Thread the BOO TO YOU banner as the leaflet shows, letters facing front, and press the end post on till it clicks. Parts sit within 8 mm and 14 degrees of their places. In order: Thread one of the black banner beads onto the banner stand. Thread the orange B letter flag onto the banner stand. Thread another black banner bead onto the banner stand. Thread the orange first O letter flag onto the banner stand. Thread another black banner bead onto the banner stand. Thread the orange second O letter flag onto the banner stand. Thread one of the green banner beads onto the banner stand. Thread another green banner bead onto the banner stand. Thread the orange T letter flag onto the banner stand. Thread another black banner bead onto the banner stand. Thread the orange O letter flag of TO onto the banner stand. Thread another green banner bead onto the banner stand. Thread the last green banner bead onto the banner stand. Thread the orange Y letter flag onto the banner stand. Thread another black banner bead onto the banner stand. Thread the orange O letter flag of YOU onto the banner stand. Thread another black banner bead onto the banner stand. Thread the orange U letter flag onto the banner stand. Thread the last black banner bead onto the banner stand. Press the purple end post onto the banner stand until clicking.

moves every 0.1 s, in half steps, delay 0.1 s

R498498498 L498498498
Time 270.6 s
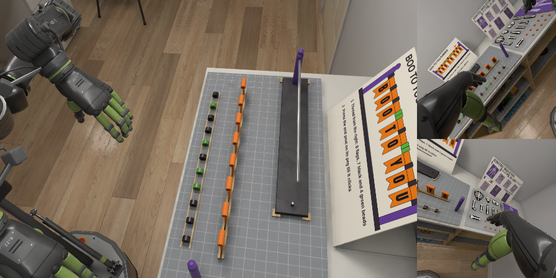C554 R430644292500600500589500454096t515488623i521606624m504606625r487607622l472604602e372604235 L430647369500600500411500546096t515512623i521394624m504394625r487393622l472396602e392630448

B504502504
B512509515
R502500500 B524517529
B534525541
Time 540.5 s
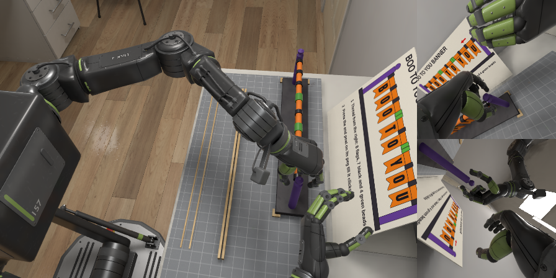C554 R557650315591488541458473587051t515513624i521580625m504580625r487580622l472582609e450662266 L540673345502600503401501515029t517484624i517424625m507456567r490459559l478460553e472633411

Li498498500m500501505r500501505l501501505
Lt499500500r500501505l501501504
L496496500m500500502r500501503l501500504
L496490500r500500502
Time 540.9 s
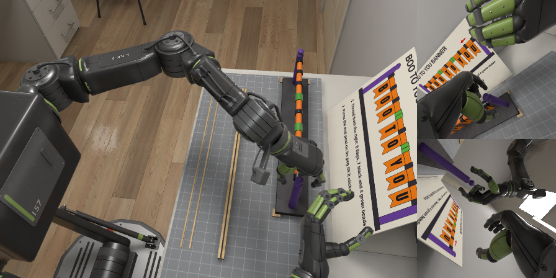C554 R557649315591488541458473587051t515513624i521580625m504580625r487580622l472582609e450662266 L540673345502600503401501515034t515487624i515420625m507457573r490460565l479461558e472633411

L498480500l500500501
L498472500
R496496498 L498464500
R494492496 L496454498
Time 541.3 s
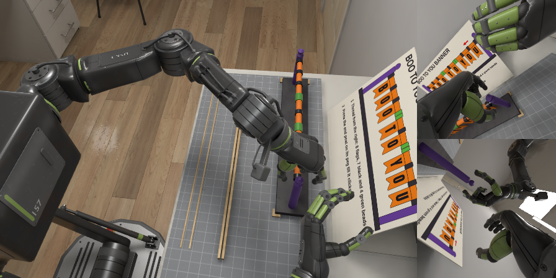C554 R557649315591488541458473587051t515513624i521580625m504580625r487580622l472582609e450662266 L540668345502600503401501515034t515487624i515420625m507456574r490460566l479461560e472632411

R492486494 L494444500
R488482490 L492436502
R485478485 L476442511
R479472483 L449464528e486482544
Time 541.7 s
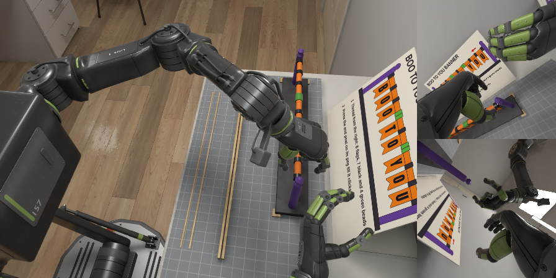C554 R556647313591489541458473587051t515513624i521580625m504580625r487580622l472583609e449662264 L539656345502600503401501515034t515487624i515420625m507456574r490460566l479461560e471626410

R471468483 L432484539498500500500
R463466481 L426494543498500502500
R457466480 L426498543
R449464480 L426500543
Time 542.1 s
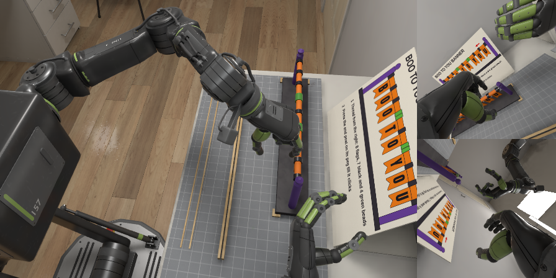C554 R550640309591489541458473587051t515513624i521580625m504580625r487580622l472583609e446664255 L524653354502600502401502515034t515487624i515420625m507456574r490460566l479461560e467625422

R441468484 L426502543500500502500e470502561
R438470490 L426502545
R436472494 L428504549
R436476496 L432510553498500502500
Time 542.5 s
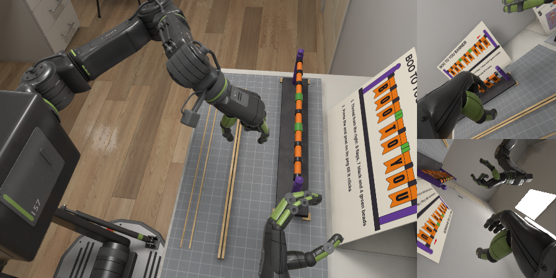C554 R537633306591489541458473587051t515513624i521580625m504580625r487580622l472583609e438665243 L509654364502600502401502515034t515487624i515420625m507456574r490460566l479461560e461625436

R436478498 L436514558
R434480498 L440516560
R432484499 L442516560
R432486499 L444516560500500502500
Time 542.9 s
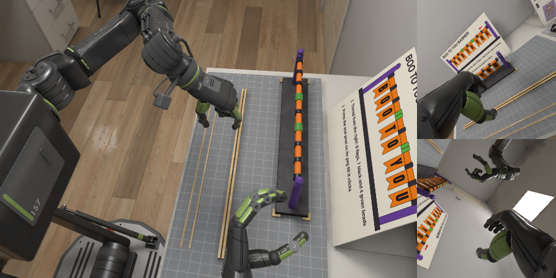C554 R523629305591489540458473587051t515513624i521580625m504580625r487580622l472583609e429665233 L495657377502600501401501515034t515487624i515420625m507456574r490460566l479461560e450629450

R434488502 L446516560
R436490506 L448516558
R438492508 L450514556500500502500
R440494508 L452512550
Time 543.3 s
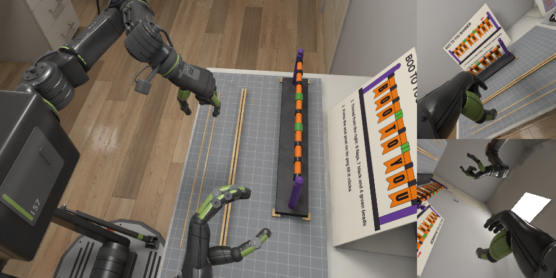C554 R508627307591489541458473587051t515513624i521580625m504580625r487580622l472583609e420664225 L484661390501600501401501515034t515487624i515420625m507456574r490460566l479461560e436633462

R446494506 L458510542
R456494506 L465508535
R466496507 L473506527
R472496505 L479506521
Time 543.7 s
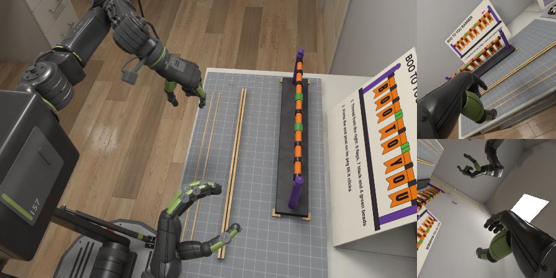C554 R498626308591489541458473587051t515513624i521580625m504580625r487580622l472583609e413662220 L475663399501600500401501515034t515487624i515420625m507456574r490460566l479461560e421636470

R478498503 L483504515
R486498501 L490500508
R492498500 L496498504
hold
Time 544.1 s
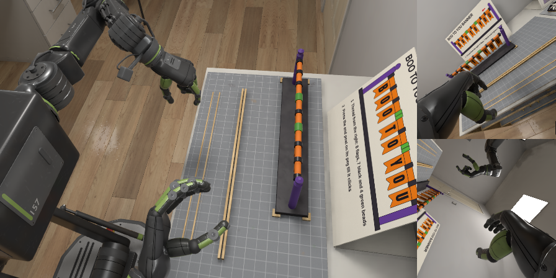C554 R494626309591488541458473587051t515513624i521580625m504580625r487580622l472583609e411661218 L473664403500600501401500515034t515487624i515420625m507456574r490460566l479461560e414637472

hold
R498498500
hold
hold
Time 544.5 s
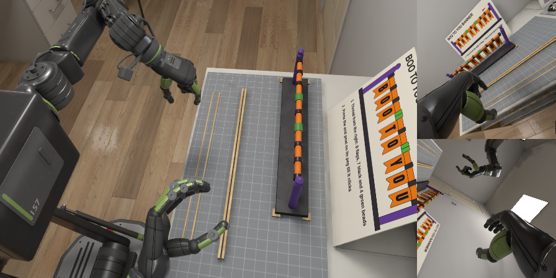C554 R494626309591489541458473587051t515513624i521580625m504580625r487580622l472583609e411661218 L473664403500600501401500515034t515487624i515420625m507456574r490460566l479461560e414637472

hold
hold
hold
hold
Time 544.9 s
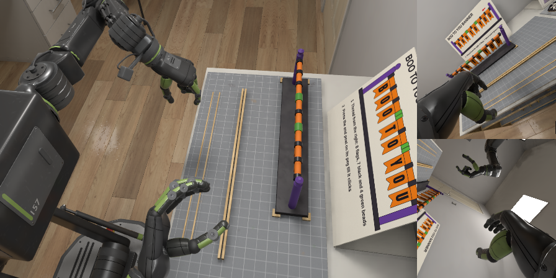C554 R494626309591488541458473587051t515513624i521580625m504580625r487580622l472583609e411661218 L473664403500600501401500515034t515487624i515420625m507456574r490460566l479461560e414637472

done
